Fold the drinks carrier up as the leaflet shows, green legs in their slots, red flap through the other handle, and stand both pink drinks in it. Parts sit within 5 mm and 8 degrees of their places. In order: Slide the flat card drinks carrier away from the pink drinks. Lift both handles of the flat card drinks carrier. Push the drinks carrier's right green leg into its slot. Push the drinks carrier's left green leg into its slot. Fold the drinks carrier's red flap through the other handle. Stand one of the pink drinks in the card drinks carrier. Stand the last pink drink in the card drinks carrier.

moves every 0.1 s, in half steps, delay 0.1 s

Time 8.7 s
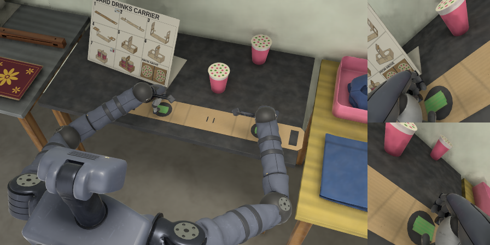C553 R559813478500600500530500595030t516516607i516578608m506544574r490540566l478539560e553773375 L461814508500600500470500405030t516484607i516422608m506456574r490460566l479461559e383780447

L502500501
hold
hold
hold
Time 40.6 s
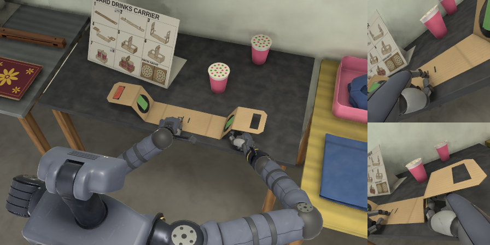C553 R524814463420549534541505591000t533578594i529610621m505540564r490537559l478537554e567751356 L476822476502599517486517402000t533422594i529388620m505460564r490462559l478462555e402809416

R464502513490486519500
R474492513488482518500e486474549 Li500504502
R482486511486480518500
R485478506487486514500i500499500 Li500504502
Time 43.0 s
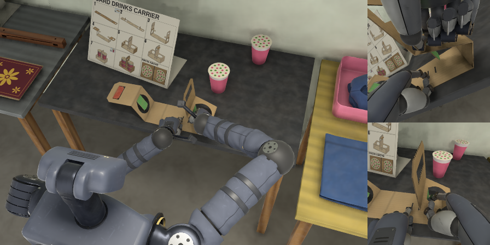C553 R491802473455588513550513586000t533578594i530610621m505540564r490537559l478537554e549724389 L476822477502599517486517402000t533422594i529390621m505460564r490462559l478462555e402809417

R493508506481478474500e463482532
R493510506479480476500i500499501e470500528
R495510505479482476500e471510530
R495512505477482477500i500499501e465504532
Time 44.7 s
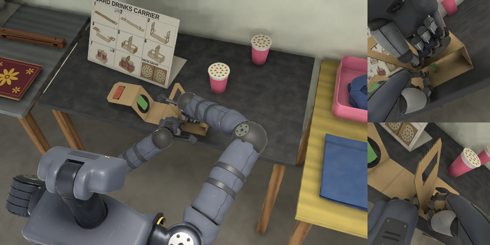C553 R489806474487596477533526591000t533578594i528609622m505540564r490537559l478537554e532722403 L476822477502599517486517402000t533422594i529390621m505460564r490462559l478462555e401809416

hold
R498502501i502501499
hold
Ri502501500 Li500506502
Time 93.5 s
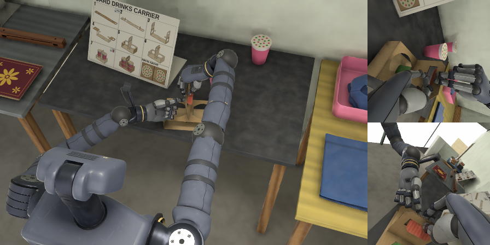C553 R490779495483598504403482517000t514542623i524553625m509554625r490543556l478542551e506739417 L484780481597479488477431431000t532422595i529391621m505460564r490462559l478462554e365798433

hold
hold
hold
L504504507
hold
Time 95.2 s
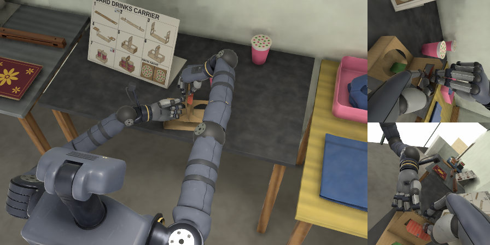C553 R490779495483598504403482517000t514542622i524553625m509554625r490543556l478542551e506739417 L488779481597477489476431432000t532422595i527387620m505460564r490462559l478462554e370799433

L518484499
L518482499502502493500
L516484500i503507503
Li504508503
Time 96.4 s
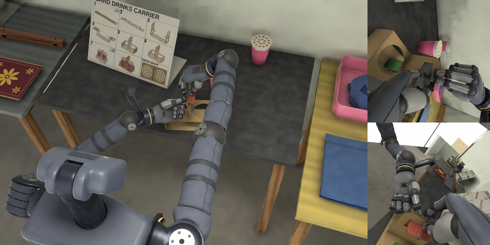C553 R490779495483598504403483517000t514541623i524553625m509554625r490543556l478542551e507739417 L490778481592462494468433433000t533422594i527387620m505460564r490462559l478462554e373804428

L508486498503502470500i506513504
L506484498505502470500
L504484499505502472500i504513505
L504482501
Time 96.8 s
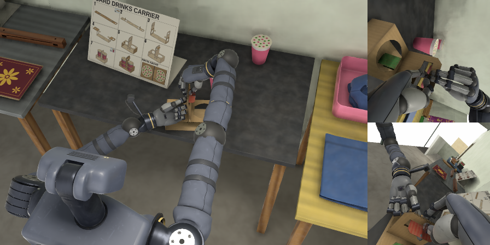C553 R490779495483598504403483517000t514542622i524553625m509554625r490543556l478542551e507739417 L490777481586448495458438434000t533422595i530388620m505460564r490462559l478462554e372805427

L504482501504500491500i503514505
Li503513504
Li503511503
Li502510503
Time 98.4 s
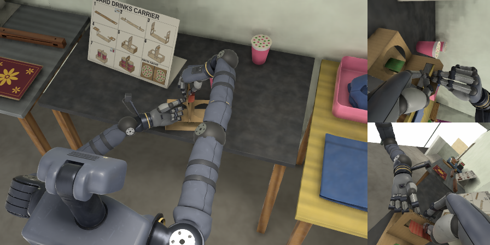C553 R490779495483598504403482517000t514542622i524553625m509554625r490543556l478542551e506739417 L486779480591459494466435432000t533422595i531398623m505460564r490462559l478462554e370806425

L473502509503500518500
R500528500 L493504506500500506500i498493498
Li498491498
Li498492498
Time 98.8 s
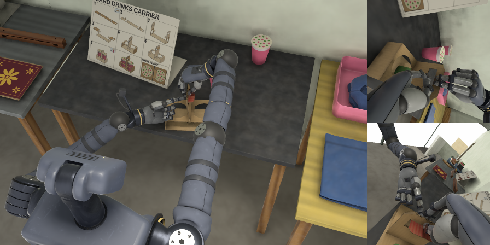C553 R490779495483598504403482517000t514542622i524553625m509555626r490543556l478542551e506739417 L481779481595469493473433431000t533422595i530396623m505460564r490462559l478462554e365804427

hold
R506528500498504499500e545482488
R510528499498512499500
R512528499498510501500
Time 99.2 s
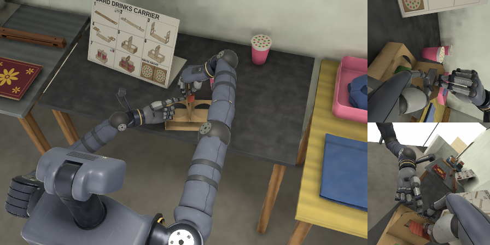C553 R490779495483598504404482520000t514542622i525553625m510555626r490543556l478542551e510736416 L481779481595469493473433431000t533422595i529391621m505460564r490462559l478462554e365804427

R516526498
R515526500498502499500
L501502504
R510526499e508514498
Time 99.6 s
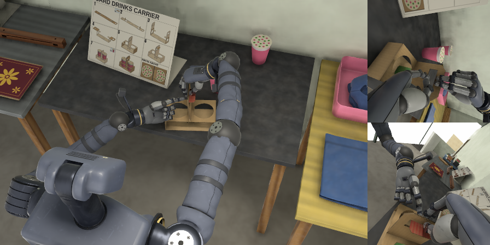C553 R491779495482598505405482524000t513543622i525554625m510556626r490543556l478542551e517732413 L481780481595469493473433431000t533422595i529391621m505460564r490462559l478462554e365804426

R510526499
hold
hold
hold
R504520499 L480490503502500514500
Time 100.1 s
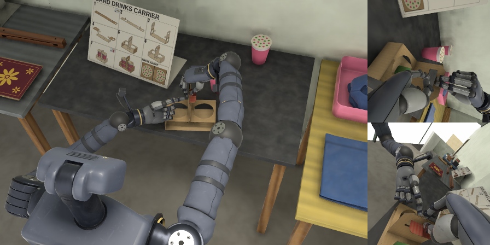C553 R492779494482598505405481524000t513543622i525554625m510556626r490543556l478542551e518733413 L481779481595469493473433431000t533422595i529391621m505460564r490462559l478462554e365804427

R500512500 L457478503505502528500
R498504501 L456476507511504532500
R498500501 L468482511511506528500
R500500500 L483490506508506516500
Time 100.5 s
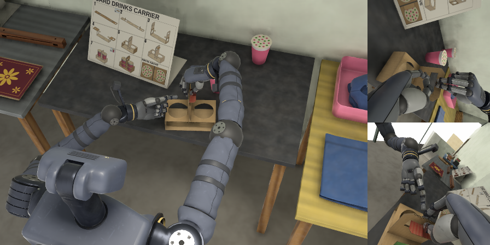C553 R492779494483598504405482524000t513543622i525553625m510556626r490543556l478542551e518732413 L474776482598485491483432428000t533422595i528391621m505460564r490462559l478462554e359798431

R500500500
L502502499501500502500
hold
L500500500
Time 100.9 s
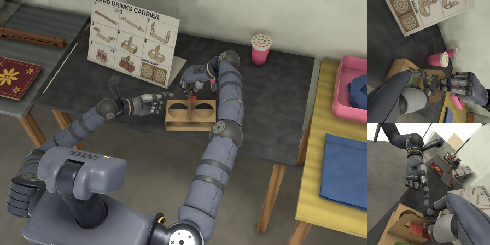C553 R492779494483598504404483524000t513543622i525553625m510556626r490543556l478542551e518732413 L472776483599493489487434426000t533422595i528391621m505460564r490462559l478462554e357794433

hold
hold
L499500498
L499498496
hold
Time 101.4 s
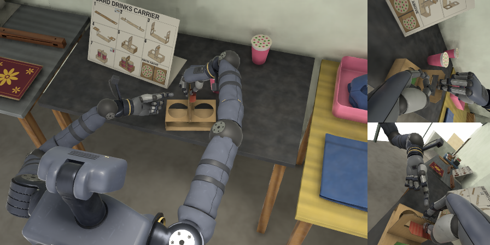C553 R492779494483598504404483524000t513542622i525553625m510556626r490543556l478542551e518732413 L472776483599493489487434426000t533422595i528391621m505460564r490462559l478462554e357794433

hold
R499498498t504522490i496488495m495485492 L489494507509506510500
R499494498t502510496i498495498m498494497 L481488513516510523500
R502488499t500499500i500501500m501500500 L477484514520510528500
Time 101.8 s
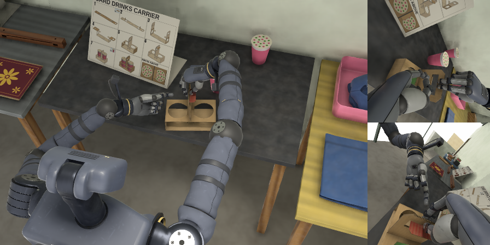C553 R491779494483598504404483524000t513542622i524553625m509556626r490543556l478542551e518732413 L471775483599496487488435425000t533422595i528391621m505460564r490462559l478462554e356793434

R502480501t501498500i501502500m503502500 L476486512520512528500
R506468500t501497500i501503500m501503500 L478486512520512528500
R510458497t501497500i500504500m501504499 L479486514520512528500
R512452499t501489501i500510500m500510499r500500503l501498502 L479486514520512528500
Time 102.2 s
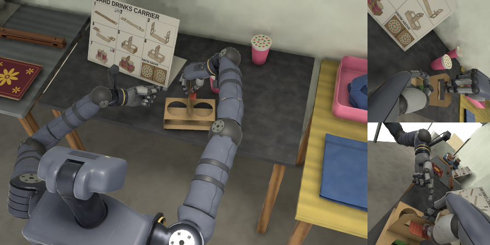C553 R492775495483598504404483524002t513540623i525555625m510558627r490543556l478542551e517730413 L466773485597516481493444418000t533422595i528391621m505460564r490462559l478462554e353783440

R515452500t501488501i500511500m498510499r500499504l500499502 L479486514519510526500
R508472500t501490501i499509500m498507499r500498507l501498505 L479484514519510526500
R502492499m497502500l500500504 L481484513520512528500
Rt501497501r500501503l500499503 L481486513520512528500
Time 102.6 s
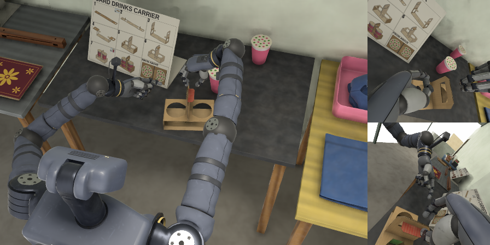C553 R495765494483598504404483524025t514528624i524567625m508569625r490541560l478540554e513729414 L461770488588541477496457410000t533422595i528391621m505460564r490462559l478462554e352775444

Rr500500502l500500502 L480486511520510528500
Rr500500502 L480486511520510528500
Rr500499503l501500502 L480484511519510526500
Rr500500501 L480484511519512526500
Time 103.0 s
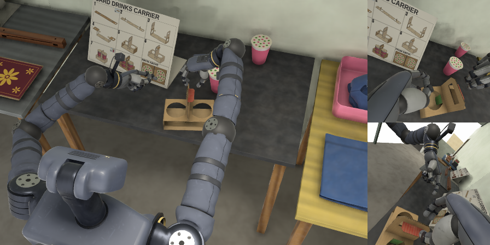C553 R495765494483598504404483524028t515525625i524568625m506569626r490541564l478540558e513729414 L456768491575562478496471404000t533422595i528391621m505460564r490462559l478462554e353767448

Rr500499501 L480484511520512528500
Rl500500501 L480486511520510528500
L482486511519510526500e503464510
L482486511519512526500
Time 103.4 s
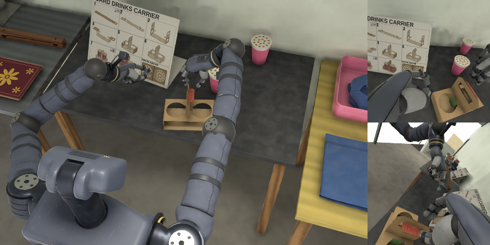C553 R495765494483598504404483524028t515525625i524568625m506569626r490540566l479539559e513729414 L451766494559579482492484402000t533422595i528391621m505460564r490462559l478462554e354761450

L480488511520512528500
L482488511520510528500
L484490508517510525500
L491494504510506516500
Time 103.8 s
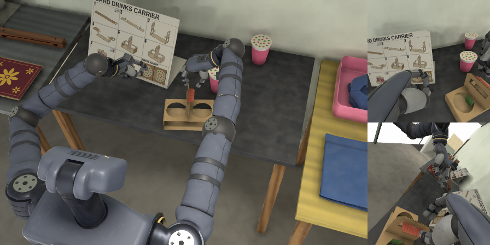C553 R495765494483598504404483524028t515525625i524568625m506569626r490540566l478539560e513729414 L446763497540591491486496401000t533422595i528391621m505460564r490462559l478462554e354754452

L496498501
hold
hold
hold
R498500501
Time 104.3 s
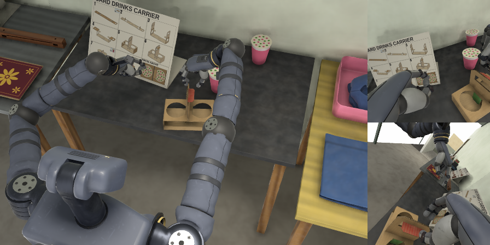C553 R495765494483598504404483524028t515525625i524568625m506569626r490540566l478539560e513729414 L444763498533594494483500401000t533422595i528391621m505460564r490462559l478462554e355752452

R495502503503500503500
R490508511506502509500
R486512516507504513500
R481514522510504516500
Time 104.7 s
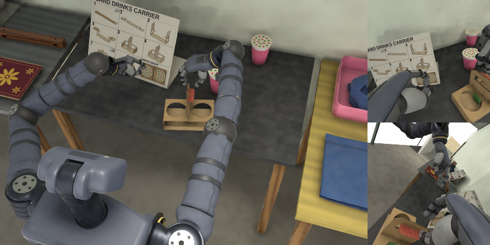C553 R493767496479598507405478524028t515525625i524568625m506569626r490540566l478539560e513730414 L444763498533594494483500401000t533422595i528391621m505460564r490462559l478462554e355752452

R474514527513506519500
R471514530516510523500
R471510532517514527500
R472506534518516530500
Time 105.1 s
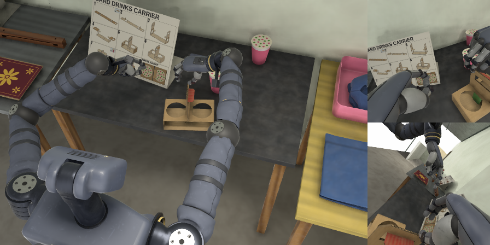C553 R486769503465592519412461526028t515525625i524568625m506569626r490540566l478539560e516734414 L444763498533594494483500401000t533422595i528391621m505460564r490462559l478462554e355752452

R473502538519520532500
R475500540519526532500
R481494540517530533500
R493488537515534533500
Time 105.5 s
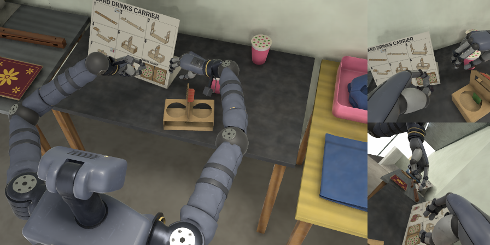C553 R480769512450578537429438533028t515525625i524568625m506569626r490540566l478539560e522740411 L444763498533594494483500401000t533422595i528391621m505460564r490462559l478462554e355752452

R503486534511538534500
R514484529507542533500
R523486525502544532500
R534488518497544530500e538534470
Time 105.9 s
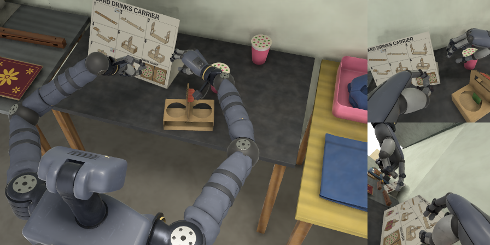C553 R482765520446562558458421545028t515525625i524568625m506569626r490540566l478539560e530747407 L444763498533594494483500401000t533422595i528391621m505460564r490462559l478462554e355752452

R544492509493544527500e536532472
R552496501486544524500e537530468
R559500495481544522500
R565500489476542519500
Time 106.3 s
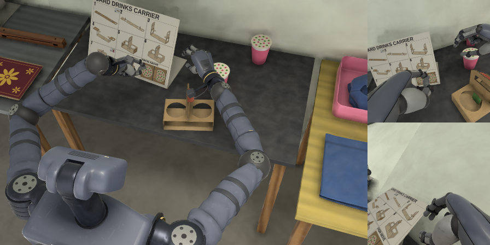C553 R492764522456557569492421560028t515525625i524568625m506569626r490540566l478539560e538754400 L444763498533594494483500401000t533422595i528391621m505460564r490462559l478462554e355752452

R570502482471538516500e531510467
R570502474469536514500
R564506467464532513500e526494475
R560508462462530512500e524490475
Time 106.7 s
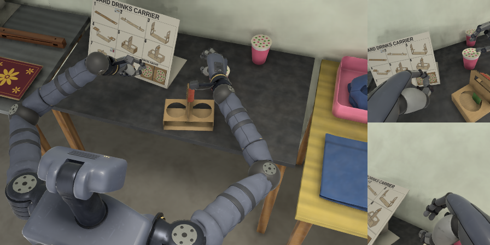C553 R507765517468568566521437575028t515525625i524568625m506569626r490540566l478539560e545757393 L444763498533594494483500401000t533422595i528391621m505460564r490462559l478462554e355752452

R552510455461526510500e523484477
R545510449461522510500e522480480
R537508445463518508500e520482480
R529508443465514507500e516484483
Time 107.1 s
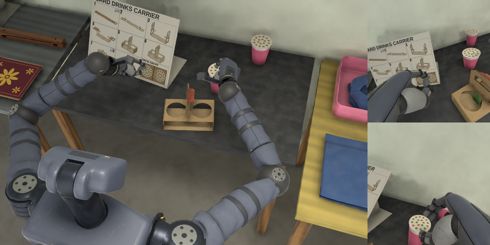C553 R518767506472582550540462584028t515525625i524568625m506569626r490540566l478539560e550754388 L444763498533594494483500401000t533422595i528391621m505460564r490462559l478462554e355752452

R522508443467510507500e514486484
R516506444468508504500e512488484
R513504447472506503500e511488487
R508502452476504502500e510488489
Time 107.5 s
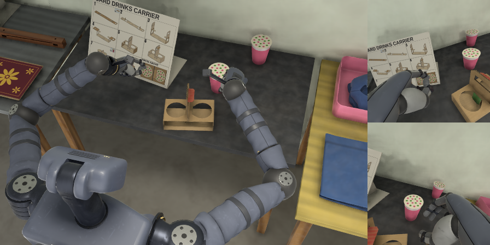C553 R523770493472591531548485587028t515525625i524568625m506569626r490540566l478539560e554751384 L444763498533594494483500401000t533422595i528391621m505460564r490462559l478462554e355752452

R506502459480502503500e508494490
R502502468484500502500
R502500477488500501500
R502500485492500500500
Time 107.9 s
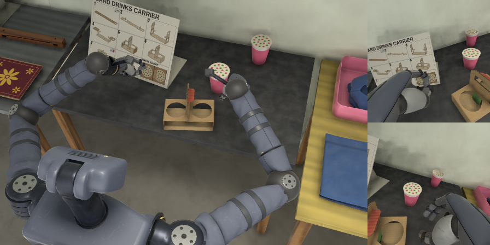C553 R524770484470594519549498587028t515525625i524568625m506569626r490540566l478539560e556750381 L444763498533594494483500401000t533422595i528391621m505460564r490462559l478462554e355752452

hold
hold
hold
Lt500503504i500500501m500501501
Lt498521520i498501502m500501516
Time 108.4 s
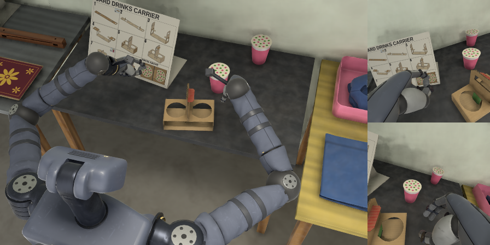C553 R524770483470594517549500587028t515525625i524568625m506569626r490540566l478539560e556749381 L444763498533594494483500401000t533422595i529390621m505460564r490462559l478462554e355752452

Lt492549531i496504503m500484546r500500502l501500501
Lt488573525i496504502m501456556r500499505l501500502
Lt486566511m501436542l501499504
Lt489546498m501448516
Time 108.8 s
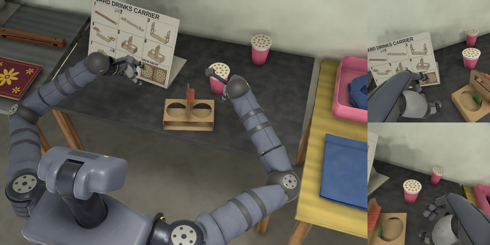C553 R524770483470594517549500587028t515525625i524568625m506569626r490540566l478539560e556749381 L444763498533594494483500401050t524479627i525394624m505435618r490462562l479462556e355752452

Ll500499503
Lt497509497m500490499r500499501
Lr500499501
Lr500499501
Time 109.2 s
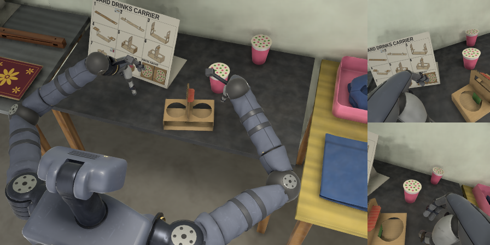C553 R524770483470594517549500587028t515525625i524568625m506569626r490540566l478539560e556749381 L444763498533594494483500401096t516511623i524394624m506395625r490461564l478461559e355752452

Lr500499501
hold
B506500500
B518500500
B532500499
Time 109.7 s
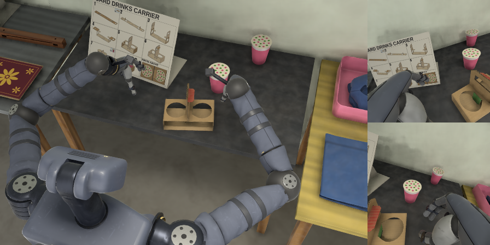C553 R524770483470594517549500587028t515525625i524568625m506569626r490540566l478539560e556749382 L444763498533594494483500401096t515512623i524394624m506394625r490460566l478461560e355752453

B544500499
R504506507 B553500499
B558500499
B560500499
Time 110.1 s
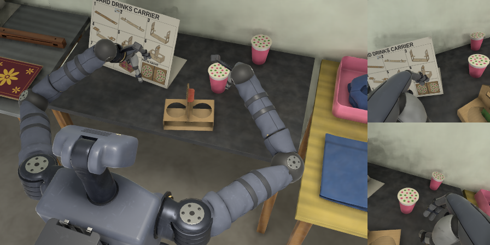C553 R529770497470594517549500587028t515525625i524568625m506569626r490540566l478539560e562749399 L449763512533594494484500401096t515512623i524394624m506394625r490460566l478461560e361752470

B558500499
B552500499
B543500500
B531500500
